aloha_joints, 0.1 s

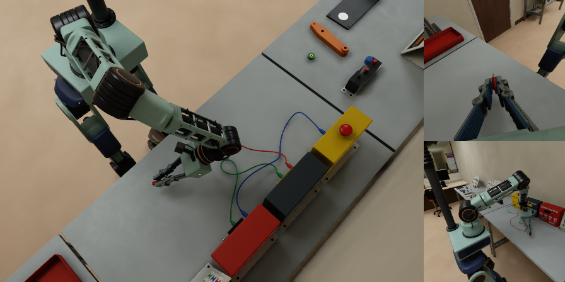R joints 17 67 37 92 -66 94 -8, 434 -112 71, -42 -69 -59, -86 52 0, 12. Torso joints 398. Base. Camera 823 -237 1174, -30 28 -91, 73 69 -3
[0.301, 1.173, 0.643, 1.600, -1.145, 1.648, -0.131, 0.08, 0.398, 0.000, 0.000, 0.000]

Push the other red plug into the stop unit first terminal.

[0.193, 1.141, 0.695, 1.665, -1.211, 1.670, -0.157, 0.00, 0.398, 0.000, 0.000, 0.000]
